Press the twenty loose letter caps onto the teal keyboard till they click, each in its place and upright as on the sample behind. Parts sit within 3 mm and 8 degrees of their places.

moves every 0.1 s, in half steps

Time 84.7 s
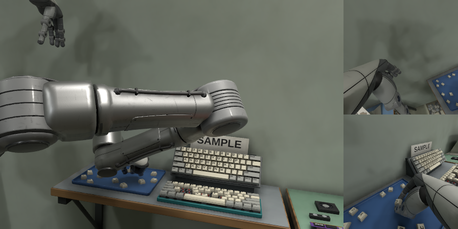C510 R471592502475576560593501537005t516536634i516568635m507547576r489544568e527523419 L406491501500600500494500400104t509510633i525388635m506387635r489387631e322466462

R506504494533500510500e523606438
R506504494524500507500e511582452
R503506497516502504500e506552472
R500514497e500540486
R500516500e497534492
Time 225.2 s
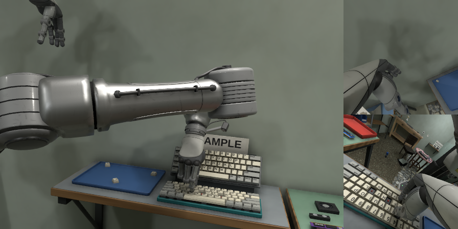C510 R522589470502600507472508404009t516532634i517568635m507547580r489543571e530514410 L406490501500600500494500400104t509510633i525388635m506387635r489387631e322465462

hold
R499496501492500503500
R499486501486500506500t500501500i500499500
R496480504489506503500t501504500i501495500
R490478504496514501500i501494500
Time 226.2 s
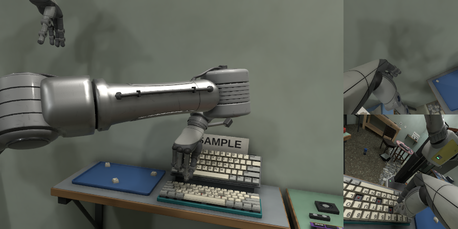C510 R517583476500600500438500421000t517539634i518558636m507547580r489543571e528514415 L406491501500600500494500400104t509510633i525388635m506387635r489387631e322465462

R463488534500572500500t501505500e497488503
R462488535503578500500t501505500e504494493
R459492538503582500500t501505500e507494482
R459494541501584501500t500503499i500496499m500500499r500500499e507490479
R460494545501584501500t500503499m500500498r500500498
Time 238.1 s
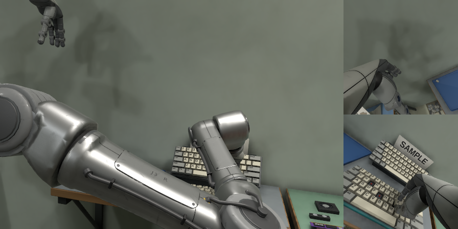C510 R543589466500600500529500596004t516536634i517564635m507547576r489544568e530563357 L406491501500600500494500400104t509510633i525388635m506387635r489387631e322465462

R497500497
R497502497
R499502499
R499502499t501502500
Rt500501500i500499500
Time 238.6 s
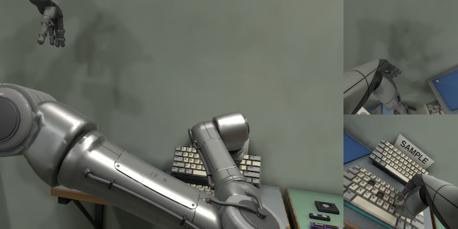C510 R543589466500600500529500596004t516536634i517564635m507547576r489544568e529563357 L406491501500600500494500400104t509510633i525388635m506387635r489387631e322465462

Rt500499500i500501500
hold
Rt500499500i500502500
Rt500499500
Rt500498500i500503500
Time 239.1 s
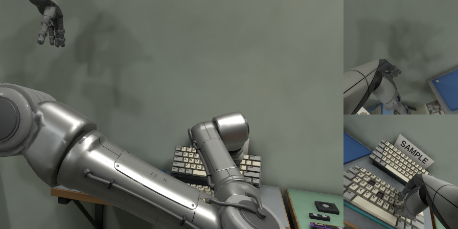C510 R543589466500600500529500596005t516535634i517565635m507547576r489544568e529563357 L406491501500600500494500400104t509510633i525388635m506387635r489387631e322465462

Rt499497500i499503500
hold
R499492496497500500500t499496500i499504501
R497486492494500500500
R492486483492500503500t500499500m500500501r500500501
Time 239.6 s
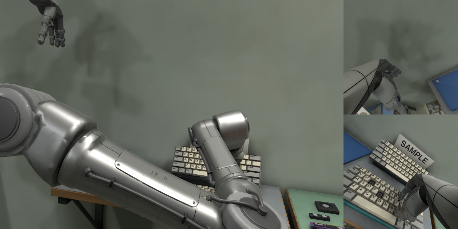C510 R543588465500600498529502596011t515531634i517569636m507547576r489544568e530562357 L406491501500600500494500400104t509510633i525388635m506387635r489387631e322465462

R489492475489500506500t500501500m500500502r500500502
R492498480492500503500m500500502r500500503
R496500490i500500499m499500502
R497502497m499500502
R499504499r500500501
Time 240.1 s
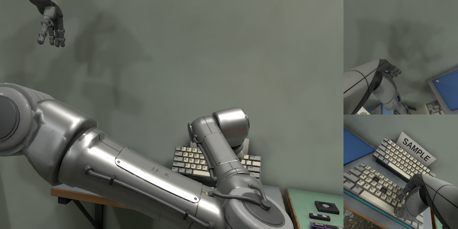C510 R541588462498600493528508596011t515531634i517570635m507547579r489544571e531560356 L406491501500600500494500400104t509510633i525388635m506387635r489387631e322465462

R499504499m500500501
R497504497
R497504497i499500501
hold
hold
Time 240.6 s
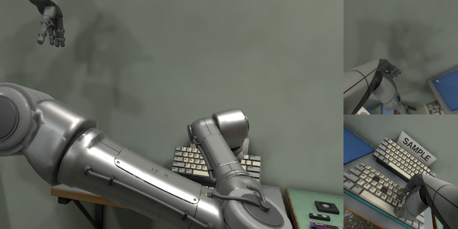C510 R541589462498600493528507596010t515532634i516569636m507547580r489544571e530560356 L406491501500600500494500400104t509510633i525388635m506387635r489387631e322465462

hold
R499494496507500499500
R497484494513498496500i500501500
R486478500511496497500
R473476507504494499500
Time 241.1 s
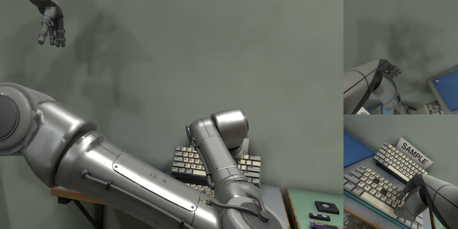C510 R540586462500600500527500596010t515531634i516569636m507547580r489544571e529562353 L406491501500600500494500400104t509510633i525388635m506387635r489387631e322465462

R455478517501488499500
R436482524500484500500
R418488531500478500500
R404490537500474500500
R392492542501472501500
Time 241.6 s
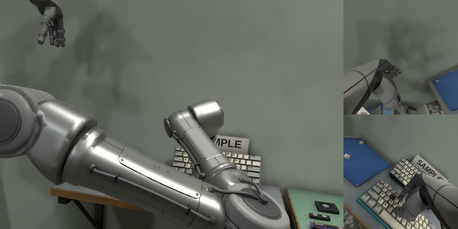C510 R520583471501600500508500600010t515531634i517569636m507547580r489544571e531560361 L406491501500600500494500400104t509510633i525388635m506387635r489387631e322465462

R384494545501470501500
R378498548501466501500e499508578
R377500549501466501500e493514586
R377502549501466501500e487520589
R378506548501466501500e479524595
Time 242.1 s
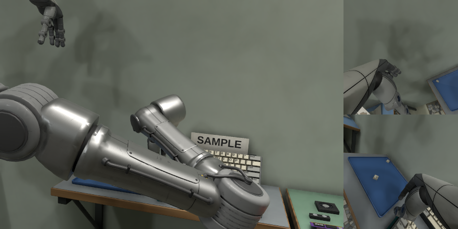C510 R488584484501600500479501598010t515531634i517569636m507547580r489544571e531561382 L406491501500600500494500400104t509510633i525388635m506387635r489387631e322465462

R385508544500470503500
R395510540500472503500
R411514535503476503500
R426516528503480503500
R446520520501486501500
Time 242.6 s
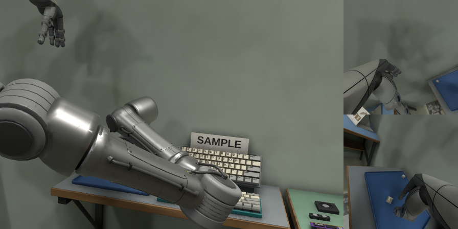C510 R465588493500600500458501591010t515531634i516569636m507547580r489544571e523567402 L406491501500600500494500400104t509510633i525388635m506387635r489387631e322465462

R463520511501490501500
R482512504
R494502500
hold
hold
R493508496
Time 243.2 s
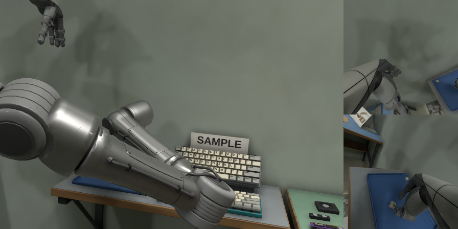C510 R462591495500600500455500589010t515531634i516569636m507547580r489544571e521570404 L406491501500600500494500400104t509510633i525388635m506387635r489387631e322465462

R489516494
R489520494
R494518497
R497514497
R499508499
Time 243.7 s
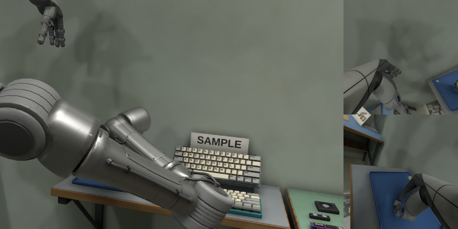C510 R460595494500600500455500589010t515531634i516569636m507547580r489544571e520573403 L406491501500600500494500400104t509510633i525388635m506387635r489387631e322465462

R499504499
hold
Rt500501500i500498500
Rt500504500i500495500
Rt501504500
Rt501504500
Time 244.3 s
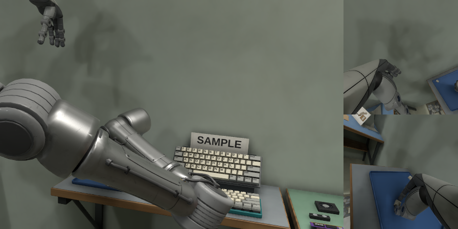C510 R460596494500600500455499589006t516535634i517566636m507547580r489544571e520573403 L406491501500600500494500400104t509510633i525388635m506387635r489387631e322465462

R499498496i501496499r500500499
R499492496m500500498r500500498
R499486499t500502499m500500497r500500497
R497476500t500503499
R499472499
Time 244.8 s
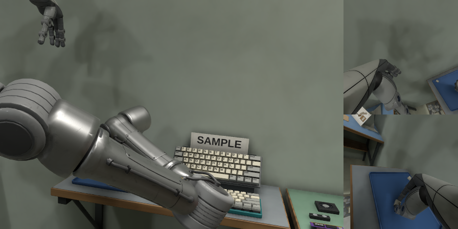C510 R460594494500600500455500589004t516536634i517564635m507548577r489544569e520572404 L406491501500600500494500400104t509510633i525388635m506387635r489387631e322465462

R497478497m500500499r500500499
hold
hold
hold
R503490497500494500500
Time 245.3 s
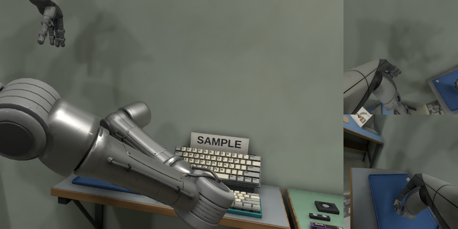C510 R460591494500600500455500589004t516536634i517564635m507548576r489544568e521570404 L406491501500600500494500400104t509510633i525388635m506387635r489387631e322465462

R510480496500488500500
R521476493500476500500
R531478489500464500500e521464490
R541480484500450500500e524458487
R548482483500442500500e521458490
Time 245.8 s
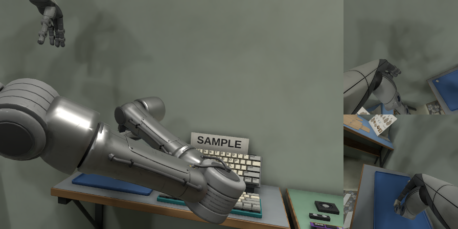C510 R467587492500600500433500574004t516536634i517564635m507548576r489544568e526562402 L406491501500600500494500400104t509510633i525388635m506387635r489387631e322465462

R555484482500434500500e516460501
R562486480500426500500e508466514
R566486479499420501500e501472527
R568488477497416500500e494476540
R571492477499414499500
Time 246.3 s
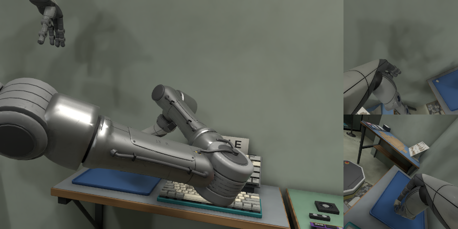C510 R484584487500600501401499514004t516536634i517564635m507548576r489544568e528553404 L406491501500600500494500400104t509510633i525388635m506387635r489387631e322465462

R572494476499412499500e494454551
R572496476497412497500e500426548
R572496476497414497500e499420547
R568500477497418497500e496424538
R565502477499422499500e493432538
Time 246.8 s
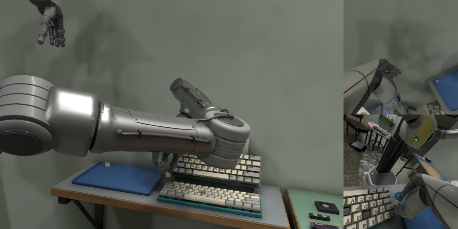C510 R503584481499600501420500440003t516536634i517564635m507548576r489544568e528537414 L406491501500600500494500400104t509510633i525388635m506387635r489387631e322465462

R561502479499428499500e491446531
R554506480499436496500t500501500i500498500e493450521
R545510483499446496500e494456517
R537512486500454497500e494472514
R524512490500468497500t500502499i500498499e497486511
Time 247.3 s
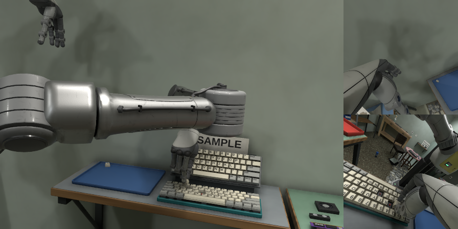C510 R517586477499600500463500407003t516536634i517563635m507548576r489544568e528524417 L406491501500600500494500400104t509510633i525388635m506387635r489387631e322465462

R514512494500480497500t500503499e496492513
R507510496
Ri500498500
Rt500502500
hold
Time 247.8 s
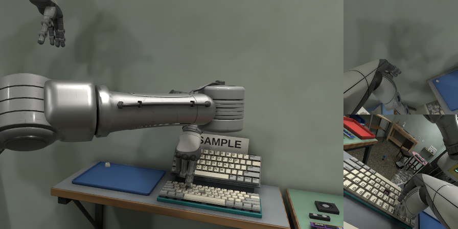C510 R519589477500600500471500404002t516537634i517563636m507548576r489544568e527523418 L406491501500600500494500400104t509510633i525388635m506387635r489387631e322465462

Rt500502500
R496500496
R496502496500498500500e496498507
R499502496e496492510
R497500497e496494510
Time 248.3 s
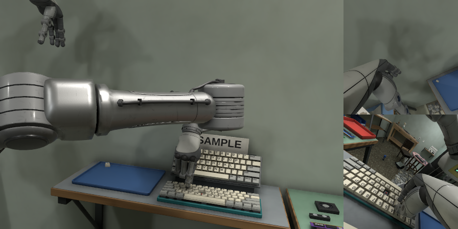C510 R519589476500600500472500404002t516537634i517563636m507548576r489544568e527521418 L406491501500600500494500400104t509510633i525388635m506387635r489387631e322465462

R497500497t500501500i500499500e497502508
Rt500499500i500501500e497504506
hold
Rt500499500i500502500
Rt500499500i500503500
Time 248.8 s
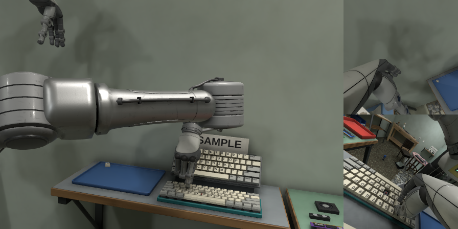C510 R519589476500600500472500404004t516535634i517562635m507548576r489544568e527521418 L406491501500600500494500400104t509510633i525388635m506387635r489387631e322465462

Rt499497500i499505501
Rt499496500i499507501
Rt499496500
Ri499507501
R499498499t500500499i499507501
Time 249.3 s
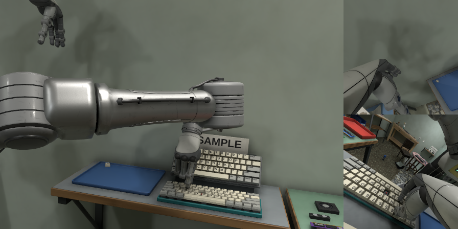C510 R519589476500600500472500404009t515531634i517566635m507548576r489544568e527521418 L406491501500600500494500400104t509510633i525388635m506387635r489387631e322465462

R500492500503500497500t500501500i499508501
R500488503506500497500e497484503
R503488511511500497500i499502500m500500501r500500501e497478506
R504490521511500497500i500498499m500500502r500500502e494488506
R503496517508500497500i500497500m500500502r500500503
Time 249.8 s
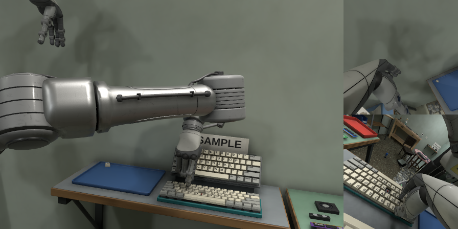C510 R520588479502600506472506404012t515532634i516572636m507547577r489543569e527517418 L406490501500600500494500400104t509510633i525388635m506387635r489387631e322465462

R501502507i500497500m500500502
R500504500i500498500m500500502
R497504497r500500501
R497506497
R497506497
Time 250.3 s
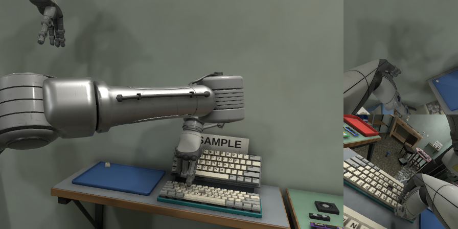C510 R520589481502600507472508404010t515532634i516569635m507547580r489543571e527518419 L406491501500600500494500400104t509510633i525388635m506387635r489387631e322465462

hold
hold
Ri500502500
hold
R497502500500500500500
R499494501492500503500i499502501
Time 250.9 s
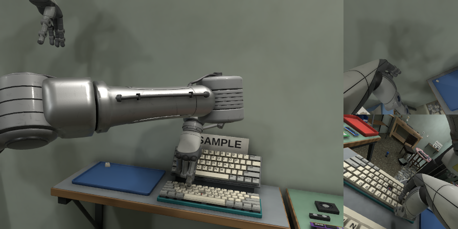C510 R520589480502600507472507404010t515532634i517569635m507547580r489543571e527518419 L406491501500600500494500400104t509510633i525388635m506387635r489387631e322465462

R499486501486500506500t500502500i499501501e482498533
R499482501490504504500t501506500i500496500e486494525
R494484500497506500500i501493500
R492486500499510499500t501505500i501493500
R489488503500516500500t501505500i501494500
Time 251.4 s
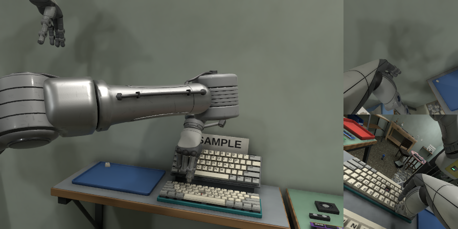C510 R520586481500600500468500405002t516538634i517564636m507547580r489543571e525517423 L406491501500600500494500400104t509510633i525388635m506387635r489387631e322465462

R486490508500522500500t501504500i501494500
R484492510500526500500t501505500i501494500
R479492510500532500500t501505500i501494499
R477492511500536500500t500503500i500496499
R476492513500542500500t500503499i500495499m500500499r500500499
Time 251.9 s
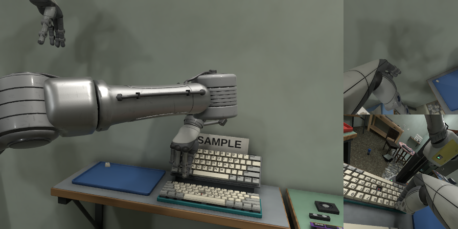C510 R515585484500600499444499417000t517543635i518557636m507547580r489543571e524517424 L406491501500600500494500400104t509510633i525388635m506387635r489387631e322465462

R475492514501544501500m500500498r500500498
R473494516501548501500t500503499i501495499m500500497r500500497
R469494517500552500500e501492493
R467494518500554500500m500500498
R466492520503556500500r500501499
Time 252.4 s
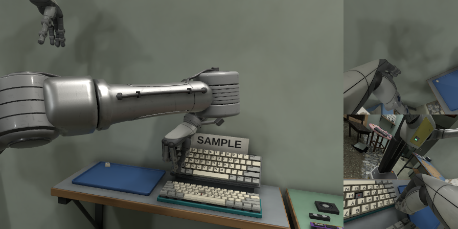C510 R508584489500600499413500450000t517542635i518555636m507547577r489544568e525515422 L406491501500600500494500400104t509510633i525388635m506387635r489387631e322465462

R465494521503558500500
R462494521501560501500i500498499m500500501r500500501
R460496523501560501500
R460496523503560500500i500499500e510486473
R459496524503560500500t501504499i500501500m500500502r500500501e507480479
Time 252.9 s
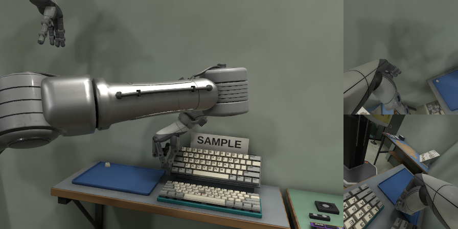C510 R499583496501600499400501502000t517542635i518554635m507547577r489544569e528513415 L406491501500600500494500400104t509510633i525388635m506387635r489387631e322465462

R458496525504560501500r500500502
R458498525504560501500t501505499i500499500
R458498525503560500500t501504499i500500501m500500501
R458498525503556500500t501505499i500499500
R456498527503554500500t501506499i501496499m500499500r500500499
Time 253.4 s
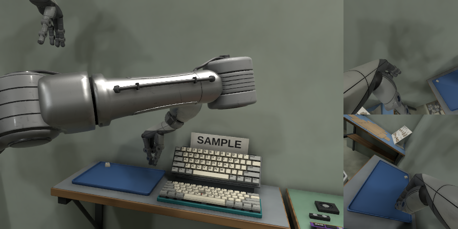C510 R488583503500600499416501554000t517543635i518556636m507547579r489544571e529508411 L406491501500600500494500400104t509510633i525388635m506387635r489387631e322465462

R456498527503552500500m500500499r500500498
R453498527503548500500t500504499i500496499m500500498
R452500525503546500500i500497499m500500499
R453502524503544500500r500500501
R455500525503542500500m500500501e487512533
